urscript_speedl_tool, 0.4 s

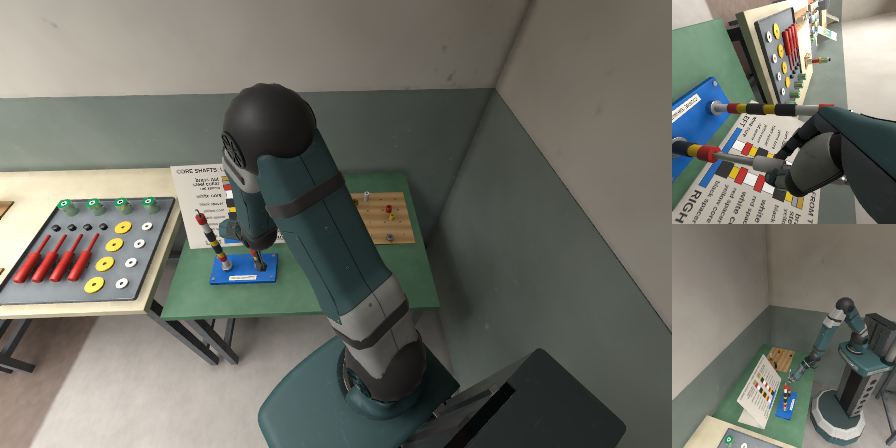R -261 692 525, 9 77 64, -99 0 14, 6, tips 16 32 124, 16 60 125, 6 45 65. Base. Head -36 52. Camera 1645, 0 78 62, 100 0 0

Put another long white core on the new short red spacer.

speedl(in_tool([0.096, -0.002, 0.115, 0.00, 0.00, 0.00]), a=5)
rq_move(255)
set_thumb([0.000, 0.000, 0.000])
set_index([0.000, 0.000, 0.000])
set_middle([0.000, 0.000, 0.000])
set_base([0.000, 0.000, 0.000])
set_head([0.00, 0.00])
